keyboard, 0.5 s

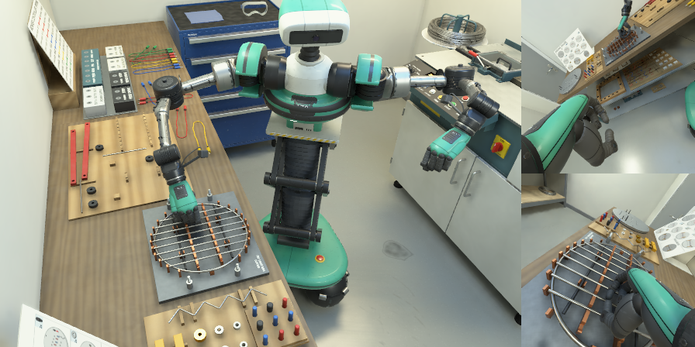R -180 938 935, 21 98 5, 30 -1 -95, 0, tips 18 37 106, 19 53 108, 7 44 64, -10 43 57, -22 42 51. L 516 771 987, -1 100 -1, 86 1 50, 5, tips 18 -32 106, 18 -61 108, 6 -44 74, -10 -41 66, -22 -39 59. Base. Camera 965, 1 63 78, 100 -1 0

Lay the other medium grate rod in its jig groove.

R> f1 z5 thumb 0 -3 0 index -2 9 -1 middle 0 0 6 ring 0 -2 7 little 0 0 4
